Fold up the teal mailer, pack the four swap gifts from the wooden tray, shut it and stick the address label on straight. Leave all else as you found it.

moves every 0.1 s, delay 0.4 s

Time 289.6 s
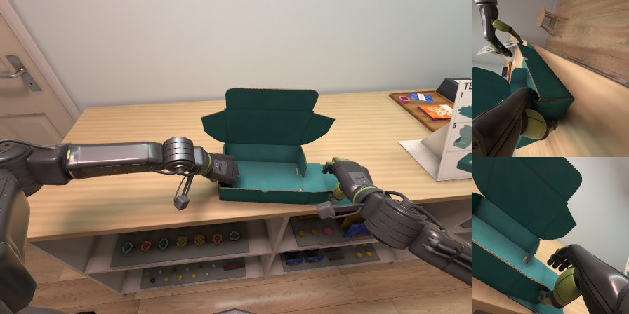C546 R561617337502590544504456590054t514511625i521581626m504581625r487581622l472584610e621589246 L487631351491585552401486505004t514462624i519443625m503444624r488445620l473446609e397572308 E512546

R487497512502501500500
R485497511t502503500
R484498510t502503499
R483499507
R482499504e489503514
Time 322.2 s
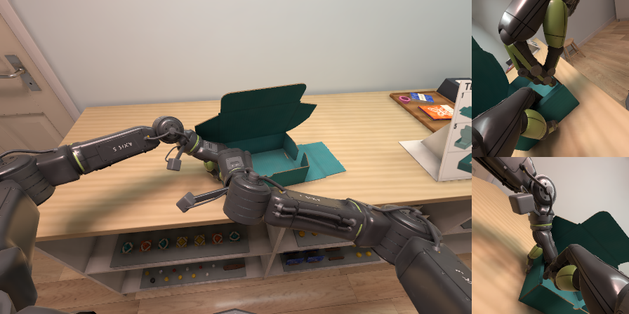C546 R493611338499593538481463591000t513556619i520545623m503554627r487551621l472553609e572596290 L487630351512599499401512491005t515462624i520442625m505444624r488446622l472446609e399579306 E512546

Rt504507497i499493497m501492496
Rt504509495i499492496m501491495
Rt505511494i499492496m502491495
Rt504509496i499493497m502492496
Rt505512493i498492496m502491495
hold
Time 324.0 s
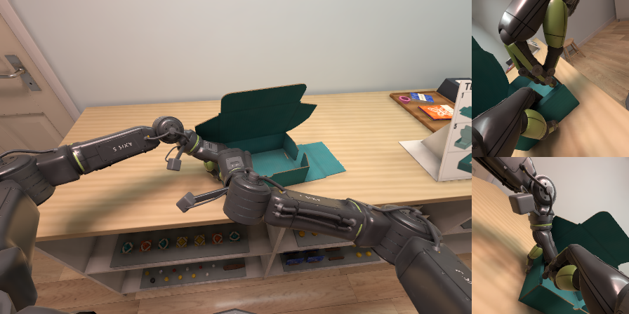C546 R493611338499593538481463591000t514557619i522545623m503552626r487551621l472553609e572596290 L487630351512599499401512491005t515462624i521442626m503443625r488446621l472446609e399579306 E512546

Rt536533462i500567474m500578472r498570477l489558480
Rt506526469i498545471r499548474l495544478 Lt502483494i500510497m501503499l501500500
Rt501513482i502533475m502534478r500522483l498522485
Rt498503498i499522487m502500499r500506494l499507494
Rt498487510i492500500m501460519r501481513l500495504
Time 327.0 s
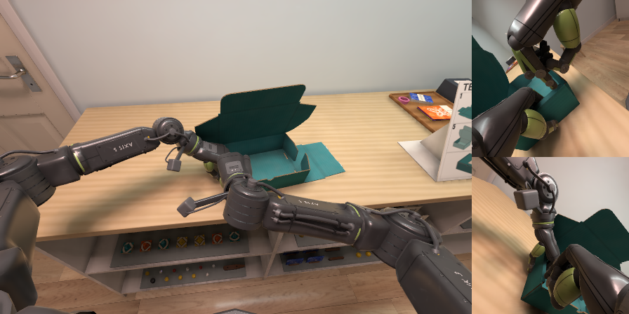C546 R492614338498592539481461590000t521545581i517548624m506543575r490540566l478539560e572597289 L487630351512599499401512491005t515462624i522441626m504443625r488446622l473446609e398579307 E512546

R501504499
R501497500
R501491501i500498500
R501488500i500499500
R502489496i500497500
R503491491499499500500
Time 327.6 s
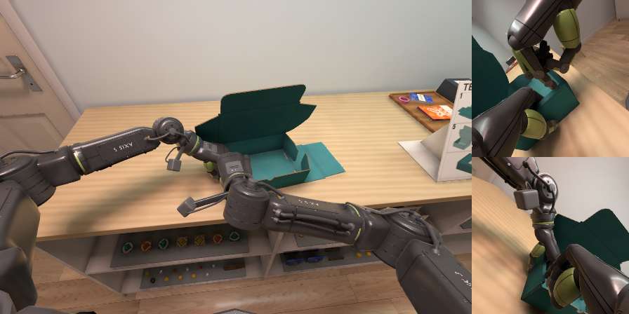C546 R492614338499592539481462590000t521545581i517549624m506543575r490540566l478539560e572597289 L487630351512599499401512491005t515462624i522441626m504443625r488446622l473446609e399579306 E512546

R505492485
R507494480499499499500
R508495474498499499500e505499499
R508496471
R506498479
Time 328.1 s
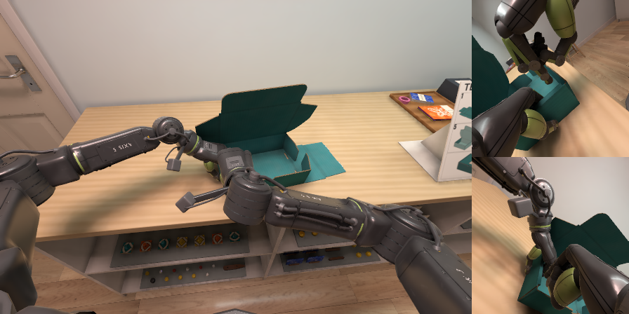C546 R493609336499593537481463591000t521545581i517548625m506543575r490540566l478539560e572595290 L487630351512599499401512491005t515462624i522441626m504443625r488446622l473446609e399579306 E512546

hold
hold
hold
hold
Rt500500504i499507502m500500502
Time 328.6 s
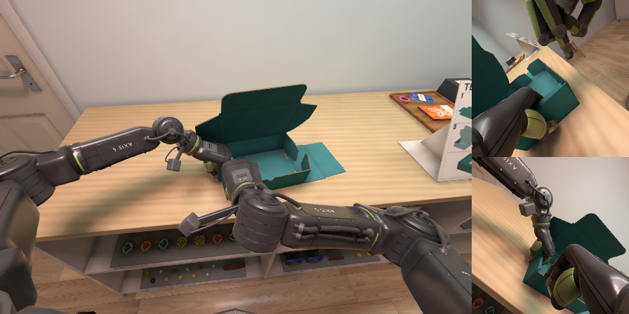C546 R496607324499593536479465591000t521544581i517547624m506543575r490540566l478539560e575596289 L487630351512599499401512491005t515462624i522441626m504443625r488446622l473446609e398579306 E512546

Rt498495525i499522505m499500516r500498509l500499503
Rt496473541i500538504m498518538r499505532l501497520
Rt494449536i502548499m498551546r497536552l498518543
Rt496453519i503538496m499556533r499563543l494554542
Rt498469503m500539512r499560520l493565520
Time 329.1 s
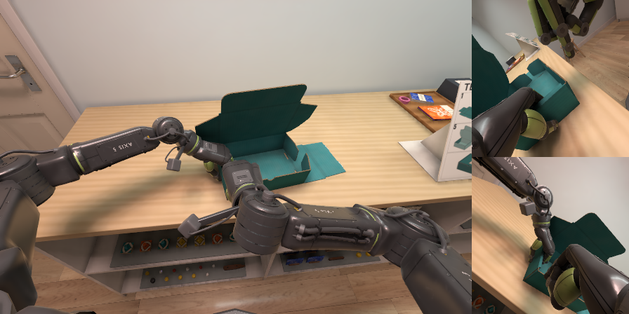C546 R497607324499594535479465592000t521544581i517548625m506543575r490540566l478539560e575596289 L487630351512599499401512491005t515462624i522441626m504443625r488446622l473446609e399579306 E512546

Rt499487498i503510497m500517500r498529503l497546498
Rm500509499r499510499l500515495
Rr499505499l500506497
Rt500503501i500498501m500497500r500499499l500497502
R500499500498499499500t500514501i500490500m500489500r500489500l500496502
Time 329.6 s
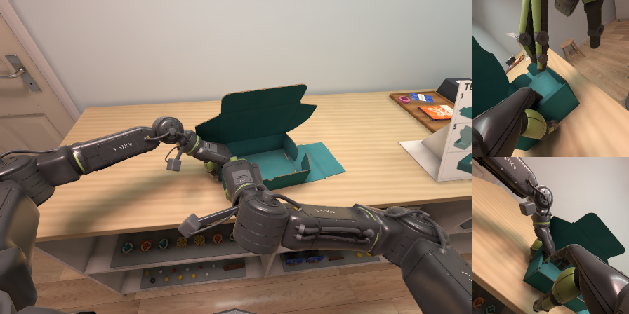C546 R497607324499594535479465592091t515493625i519602625m504597627r488595623l473585610e575596289 L487630351512599499401512491005t515462624i522441626m504443625r488446622l473446609e399579306 E512546

R499500501496498498500t500515501m500489500r500488500l500491504
R499501503496498498500t500512500i500491499m500489500r500488500l500491503
R499501504496498498500t500510500i500491500m500489500r500489500l500491503
R499501505497498499500t500513500i500489500m500488500r500488500l500486501
R499502506t500513500i500489500m500488500r500488500l500486501
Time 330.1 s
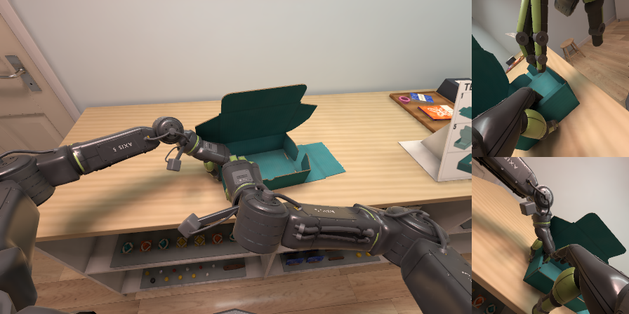C546 R496607325500594534478467592091t515493624i521598626m504600626r488600622l472598605e575596289 L487630351512599499401512491005t515462624i522441626m504443625r488446622l473446609e399579306 E512546

R499504508500500500500t500510500i500489500m500488500r500488500l500489500
R498504509t500509500i500488500m500487500r500488500l500490500
R496504511t500509500i500488500m500489500r500493500l500496500
R496504512t500508500i500494500m500494500r500495500l500495500
R498503508t500504500i500496500m500497500r500497500
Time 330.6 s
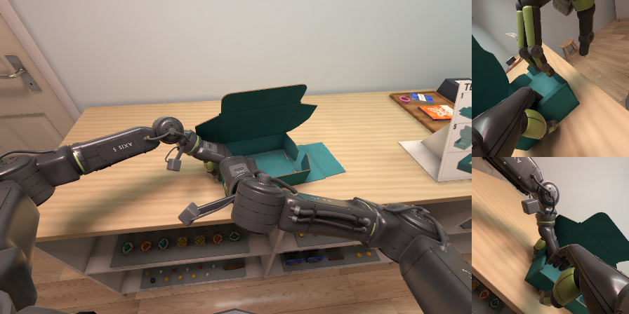C546 R496609327501596528474473593056t515512625i521583626m504583626r488583622l472582610e574595290 L487630351512599499401512491005t515462624i522441626m504443625r488446622l473446609e399579306 E512546

Rt500501499i500498499m500498499r500497500
R501499499t500501500i500499500m500499500
hold
hold
hold
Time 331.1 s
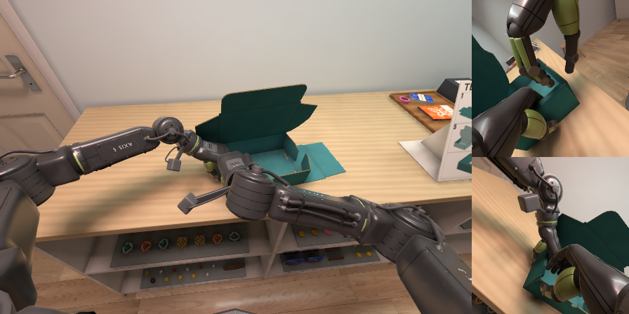C546 R494612333502596528475473593026t515526625i521567626m504567626r488569622l472570610e573595290 L487630351512599499401512491005t515462624i522441626m504443625r488446622l473446609e399579306 E512546

Lt502484494i499509496r500503499l500499500
Lt502486495i499508497
Lt501488496m500502499
Lt501489496i499507498
Lt501490497l500499500
hold
Lt501491497i500506498
hold
R502502500502500501500 Lm500501499l500499500
R504506501505499501500
R504507501506499502500t500504499i500497499m500498499r500498500l501498500
R502503501506499502500t501508498i500495499m500497499 Ll500499500
R501500500505500501500t500504499i500498499m500499499r500497500l500497500e505500499 Lt501491497i499505498
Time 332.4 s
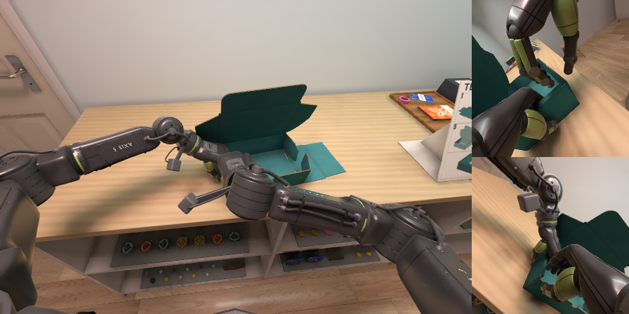C546 R494612333501596528475473593024t515527625i521566626m504566626r488567622l472569610e573595290 L487630351512599499401512491005t515462624i522441626m504443625r487446622l473444609e399579306 E512546

R501499500505500501500t500505499i500497500m500499500r500495500l500495500
R500500500505500502500
R501500500505500502500i500498500m500499500
R501501499504500501500t501505499i500498499m500498500r500498500l500498500
R501502500t501505499r500498500l500498500
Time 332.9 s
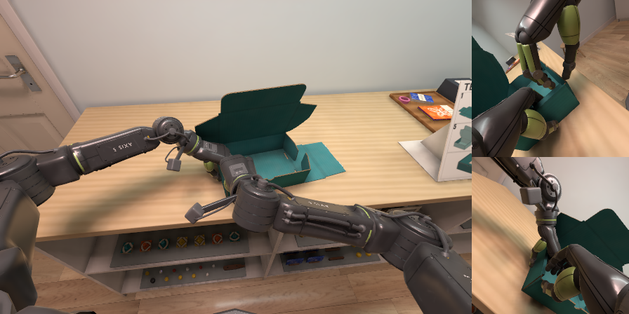C546 R495614335499593537474464590018t515531624i521563625m504564625r488565622l473567610e576597288 L487630351512599499401512491006t515462624i521441626m504443625r487446622l473442609e398579306 E512546

R501504500t501505499
R501505500i500499500
R501507500
R502511500
R502512500t501504499r500499500l500499500
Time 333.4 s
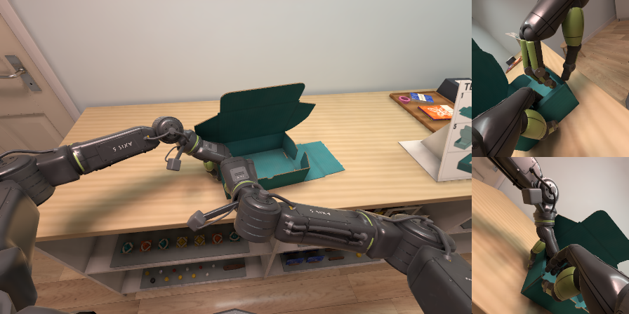C546 R494614335497590544475457587015t515532624i521561624m504563625r488559622l472561610e578598286 L487630351512599499401512491006t515462624i521441626m504443625r487446622l473442609e398579306 E512546

hold
hold
hold
hold
Rm500499500
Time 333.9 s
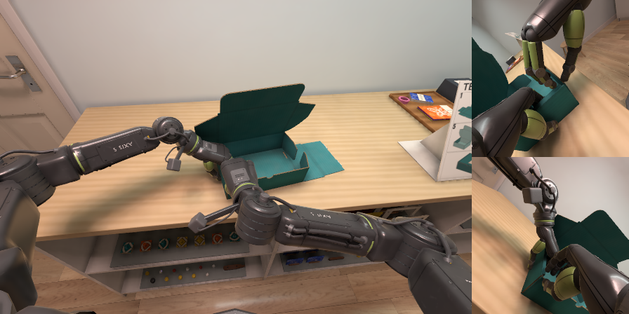C546 R494615336495589546475455586013t515534623i521561624m504562625r488558622l472560610e578599286 L487630352512599499401512491006t515462624i521441626m504443625r487446622l473442609e398579307 E512546

Li500505499l500499500
Lt502493498i500504499m500501500
hold
Lt502494498l500499500
hold
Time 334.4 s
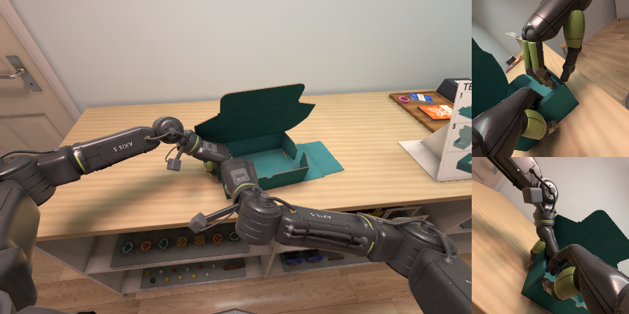C546 R494615336495589546475455586012t515534623i521561624m504562625r488558622l472560610e578599286 L487630352512599499401512491006t515462624i521441626m504443625r487446622l473442609e399579307 E512546

hold
Lt502494499r501502499l500499500
Li500503499
hold
R502511500 Lt502494498r500501499l500499500
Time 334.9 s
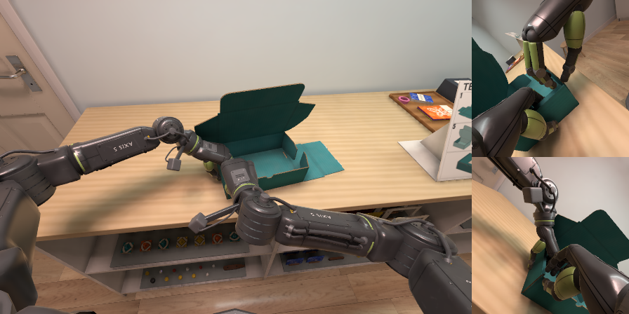C546 R494615336495589546475455586012t515535623i521561624m504561625r488558622l472560610e578599286 L487630352512599499401512491006t515463624i521441626m504443625r487446622l473441609e399579307 E512546

R502512500
R502513501i500498500
R502514501 Ll500499500
hold
hold
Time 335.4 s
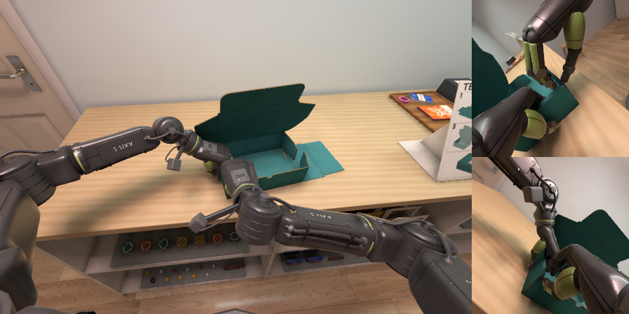C546 R494615336495589546475455586011t515535623i521561624m504561625r488558622l472560610e578600286 L487630352512599499401512491007t515463625i521441626m504443625r488446622l473440609e399579307 E512546

R502515501
R502516501
R502517501
R502518502
hold
hold
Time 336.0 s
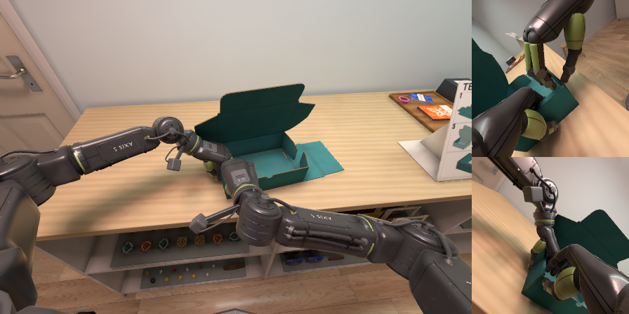C546 R494615336495588546476454585011t515535623i520561624m504561625r488558622l472560610e578600286 L487630352512599499401512491007t515463624i521441626m504443625r487446621l473438609e399579307 E512546

hold
R502515502
R502511502
R502508502
R501504501t500502500
R501501501
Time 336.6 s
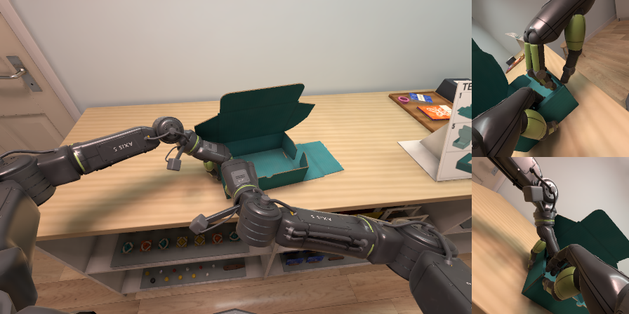C546 R494616336494588547476453585011t515535623i520562624m504561625r488558622l472560610e578600286 L487630352512599499401512491007t515463624i521441626m504443625r487446621l473438609e399579307 E512546

R501499501e499495504
R501499500t500504499i500498500m500499500r500499500l500499500
hold
Ri500498500
hold
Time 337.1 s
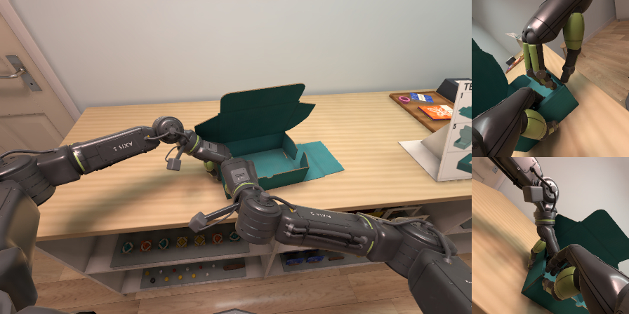C546 R495615336496589545475456586012t515535623i520561624m504561625r488558622l472560610e578599286 L487630351512599499401512491006t515463624i521441626m504443625r487446621l473438609e399579307 E512546

Lt501496499i500503499r500501500l500499500
Ri500497499r500499500 L502499499t500499500i500501500m500501500r500501500l500499500
Rt500504499 L504498499t500501500i500499500m500499500r500499500
L505498499t500503500i500496500m500496500r500496500l500497500
Rm500499500 L505499499t500504500i500494500m500494500r500494500l500495500
Rt501504499l500499500 Lt501504499i500496500r500492500l500497500
Li500499500r500494500
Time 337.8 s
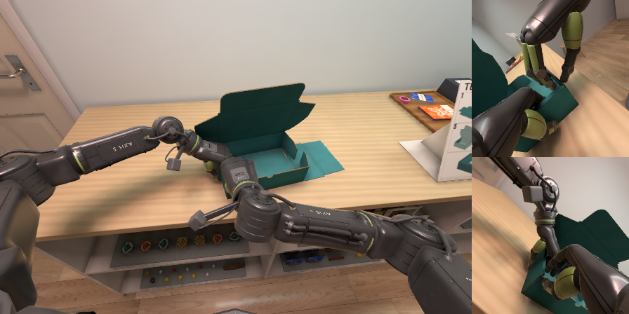C546 R495615336497590544475457587011t515535623i521560625m504560625r488557622l472559610e578598286 L487630351512599499401512491007t515464625i521441626m504443625r487446621l472438609e399579306 E512546

Ri500498500
Rt501502500
R501499499 Lt500499500r500499500
R502497499t501500500i500499500m500501500r500502500l500502500
R502493499t500496500i500502500m500503500r500506500l500506500
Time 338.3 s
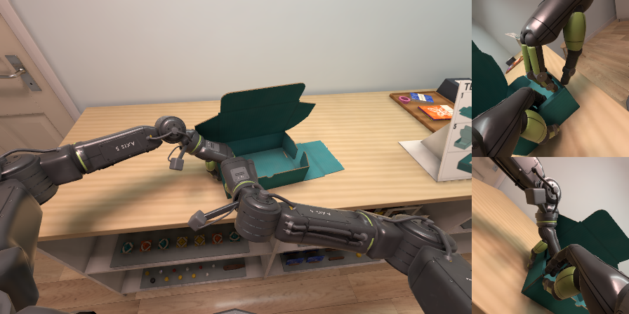C546 R495615336497590544475457587010t515535623i521560625m504560625r488556622l472558610e578598286 L489629351512599499401512491019t515470624i521436626m504437625r487438621l472434609e400579307 E512546

R502490498t499494501i500505501m500505501r500508500l500506500
R503490497t499493501i500506500m500505500r500508500l501507500
R506491498499497500500i500504500m500503500l500505500
R509490499499494500500t500497500i500503500m500502500r500503500l500505500
R514489498499492501500
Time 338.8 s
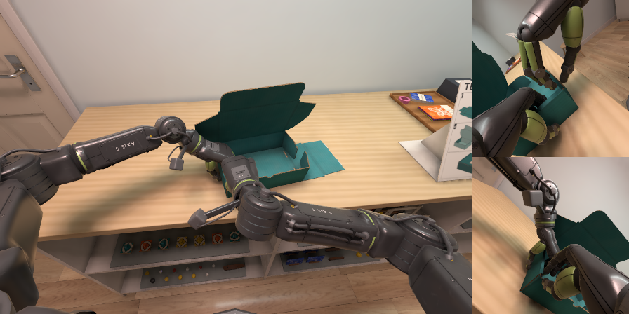C546 R495614336497590544475457587010t516535623i521559625m504561625r488558622l472560610e578598286 L489630351512599499401512491018t515470624i521436626m504437625r487436621l472434609e400579307 E512546

R517488498499492501500t500498500i500502500m500502500r500502500l500502500
R519490499499492500500
R520492501498492500500t500498500i500502500m500502500r500502500l500502500
R520494501497490500500e531482488
R520496501497487499500t500497500i500502500m500502500r500502500l500502500
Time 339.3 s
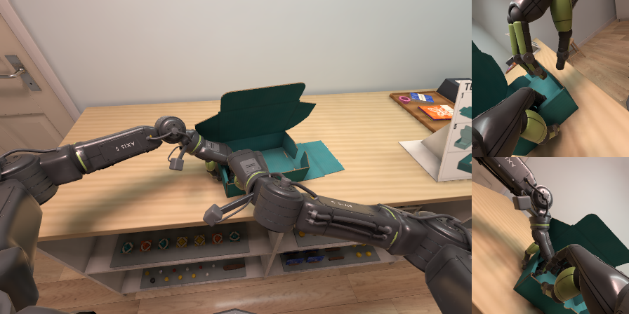C546 R500608335492591542467458585023t515528624i521566625m504566625r488567622l472569610e584595285 L489630351512599499401512491018t515470624i521436626m504437625r487436621l472434609e400579307 E512546

R521496502497486499500m500502500
R521496503496486499500t500497500i500502500m500503500r500502500l500502500
R522496504496486499500m500502500
R522497504497486499500t501498500i500502500m500502500r500502500l500503500
R523497503497486499500i500502500r500502500
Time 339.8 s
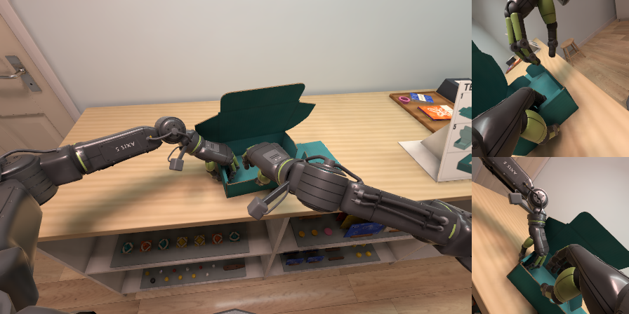C546 R510606336486592535450463578029t515525624i521569625m504569625r488569622l472571610e600586280 L489630351512599499401512491018t515470624i521436626m504437625r487436621l472434609e399579307 E512546

R524497504496486499500t500498500i500503500m500502500r500503500l500503500
R525498506496486499500i500502500r500502500
R525498507496486499500t500497500i500502500m500502500r500502500l500502500
R525499506496485499500t500498500m500502500 Lt499500500
R523498504497486499500
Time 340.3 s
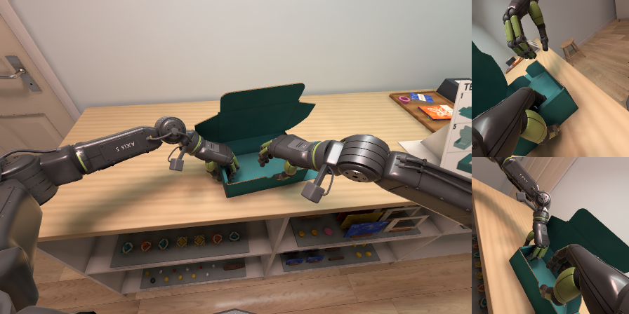C546 R522604338480595525430469565035t515522624i521572625m504572625r488572622l472574610e612575272 L489630351512599499401512491018t515470624i521436626m504437625r487436621l472434609e399579307 E512546

R515499501498491500500
hold
hold
hold
hold
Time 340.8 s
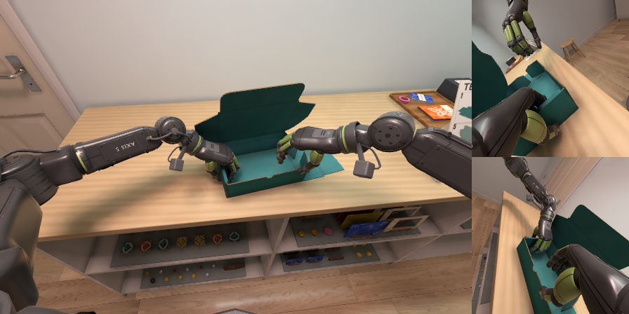C546 R535604341477596513416474547040t515519624i521574625m504574625r488575622l472577610e616570269 L489630351512599499401512491018t515470624i521436626m504437625r487436621l472434609e399579307 E512546

L500496499
L500492499
L500490499
L500490499
L500490499
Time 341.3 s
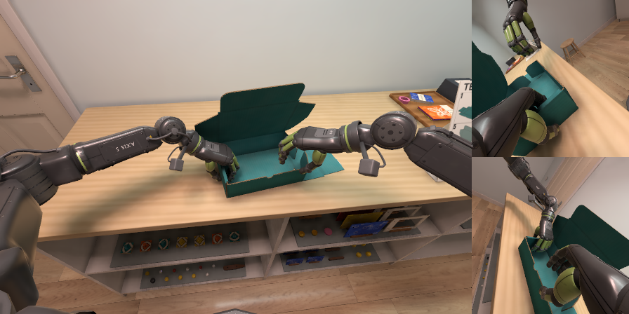C546 R535604341477596512415474546040t515519624i521574625m504575625r488575622l472577610e616571269 L489630351512599499401512491018t515470624i521436626m504437625r487436621l472434609e399579307 E512546

L500490499
L500490499
L500491499
hold
L500498499
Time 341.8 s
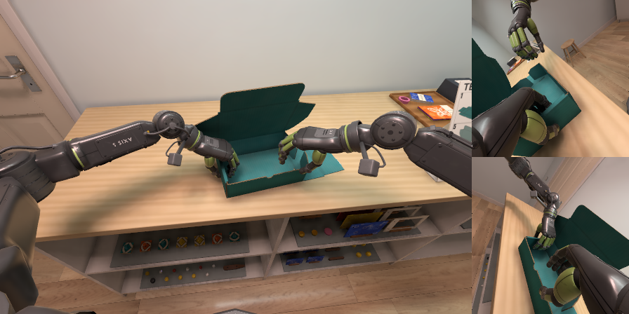C546 R535604341477597512415474546040t515519624i521574625m504575625r488575622l472577610e616571269 L489625351512599499401512491018t515470624i521436626m504437625r487436621l472434609e399577307 E512546

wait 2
L500493498t500501500i500499499m500498500r500499500l500499500
L500488497t500503500i500497499m500496500r500497500l500497500
L500486496
L500486495t500503500i500497500m500497500r500497500l500497500
L501485492
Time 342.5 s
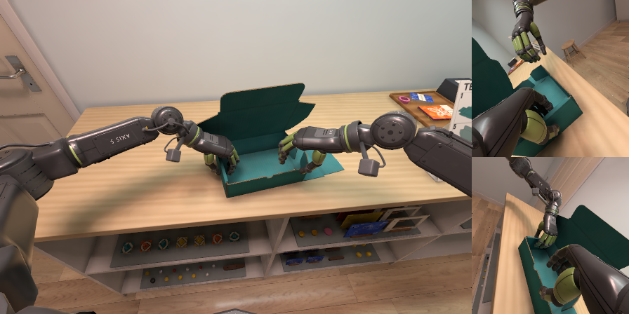C546 R535604341477596512415474546040t515519624i521574625m504575625r488575622l472577610e616571269 L488622351512599499401512491018t515470624i521436626m504437625r487436621l472434609e398576307 E512546

L502484489t501503500i500497500m500497500r500497500l500497500
L502483487
L502482485t500503500i500497500m500497500r500497500l500497500
L501480481t500502500
L500477478t500503500i500497500m500497500r500497500l500497500
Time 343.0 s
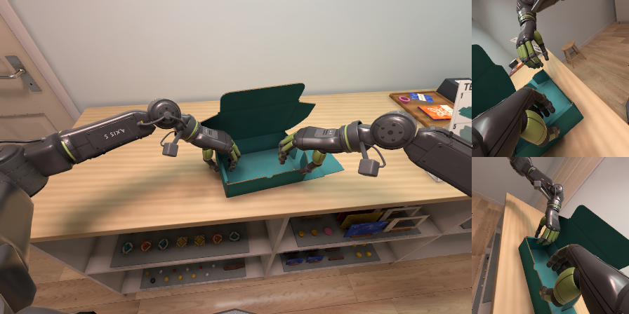C546 R535604341477596512415474546040t515519624i521574625m504575625r488575622l472577610e616571269 L489616349512599499401512491026t514473624i521433625m504433625r487432621l472430609e397573307 E512546

L497475474i500498500m500498500
L495475472
L496484481
hold
L500499499
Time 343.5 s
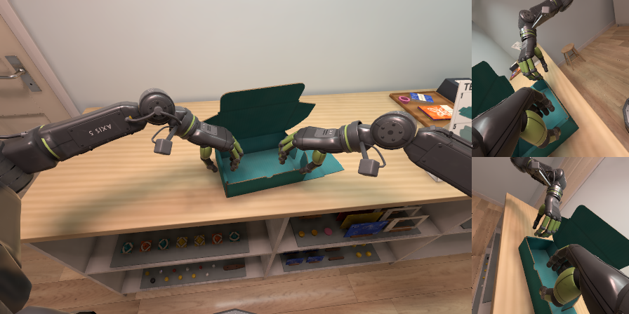C546 R535604341477596512415474546040t515519624i521574625m504575625r488575622l472577610e616571269 L489605340512599499401512491033t515477624i521429625m504429625r487428621l472426609e394569305 E512546

hold
hold
R501499500501501500500
R504500504502503500500
R509502510503506502500
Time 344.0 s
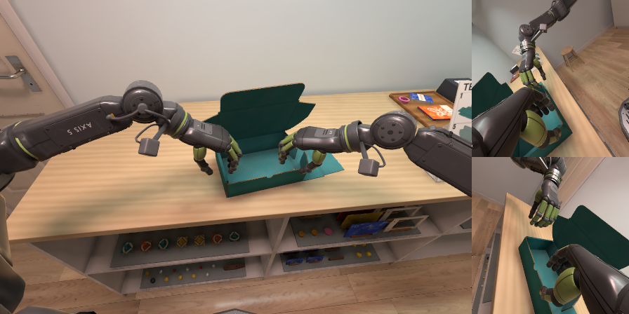C546 R535604341477596512415474546040t515519624i521574625m504575625r488575622l472577610e616571269 L488599333512599499401512491036t515478624i521428625m504428625r487427621l472425609e390566303 E512546

R515503516505509503500
R520504520507512504500
R526505524510515504500
R533506526512517505500
R539505527513518505500
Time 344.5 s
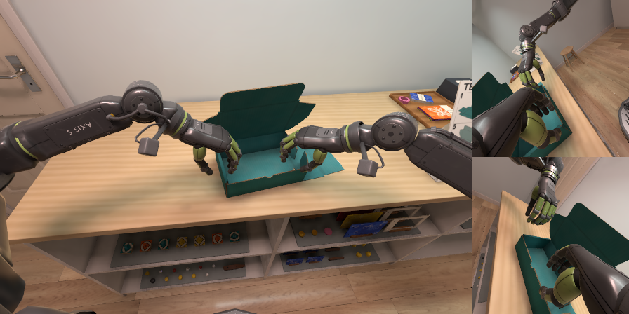C546 R537604344476596516418472549040t515519624i521574625m504575625r488575622l472577610e616571268 L488599333512599499401512491036t515478624i521428625m504428625r487427621l472425609e390566303 E512546

R546503526515518505500
R550500523517518505500
R553498519519517505500
R555493514521516506500 L500499499
R552489507521513506500e504512480
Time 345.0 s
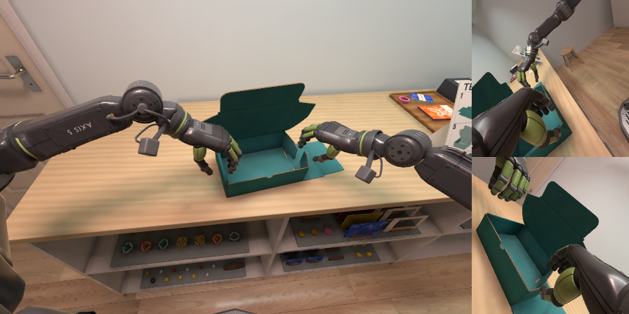C546 R550607357476590537435457562040t515519624i521574625m504575625r488575622l472577610e620576261 L488599333512599499401512491036t515478624i521428625m504428625r487427621l472425609e390566303 E512546

R548485501522509507500e504508482
R542482495522504507500e502509484
R533484487520499507500e501510485
R525488480518494506500e500510486
R518493473515489505500e499510487
